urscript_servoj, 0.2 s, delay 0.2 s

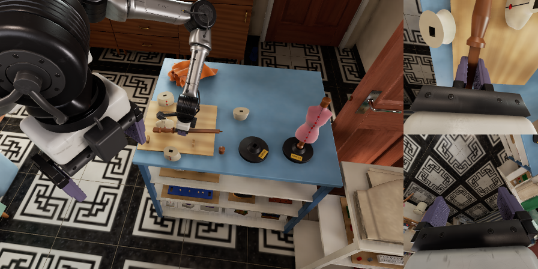R joints 114 20 -80 63 103 -115 48, 588 -136 729, 0 0 -100, 0 100 0, 94. L joints 60 56 -111 109 64 -55 89, 331 287 111, -14 -7 -99, -46 89 0, 15. Torso joints 589. Base. Camera 792 -199 1029, -34 46 -82, 80 60 1
servoj([1.9810, 0.3471, -1.3998, 1.1028, 1.7978, -2.0127, 0.8404]) # right
rq_move(0) # right
servoj([1.0487, 0.9818, -1.9366, 1.9108, 1.1147, -0.9638, 1.5613]) # left
rq_move(213) # left
set_torso([0.589])
set_base([0.000, 0.000, 0.0000])

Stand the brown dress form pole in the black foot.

servoj([1.0781, 0.9888, -1.9572, 1.9286, 1.0726, -0.9698, 1.5865]) # left
rq_move(254) # left
set_base([0.000, 0.000, 0.0001])
